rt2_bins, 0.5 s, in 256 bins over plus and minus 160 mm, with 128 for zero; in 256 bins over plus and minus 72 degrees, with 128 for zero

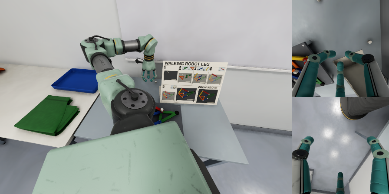R 384 -303 349, 0 0 -100, 56 83 0, 142, tips 0 -82 147, 71 41 147, -71 41 147. L 197 629 146, 0 -1 -100, 24 97 -1, 28, tips 0 22 147, 19 -11 147, -19 -11 146. Base. Head 76 48. Camera 41 77 585, 16 65 -74, 97 -24 0

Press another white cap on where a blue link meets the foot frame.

0 128 128 128 128 128 128 0 128 128 128 128 128 128 128 128 128 179 185 108 128 128 132 204 128 128 128 128 128 128 128 128 128 128 128 128 128 128
